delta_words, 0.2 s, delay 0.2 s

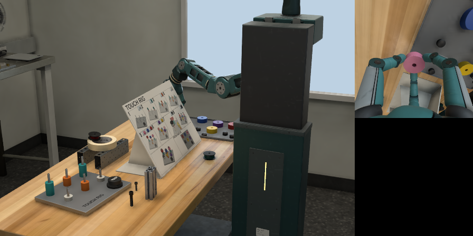R -31 697 2233, -3 100 4, 86 5 -51, 43, tips 0 -29 152, 26 15 152, -26 15 152. Base. Camera 780, 0 31 95, 100 1 0

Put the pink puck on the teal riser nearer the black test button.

R left 66 up 56 near 18 tipaway 1 ccw 1 tipleft 2 close 15t500513495i483490492m516491493 B500500500
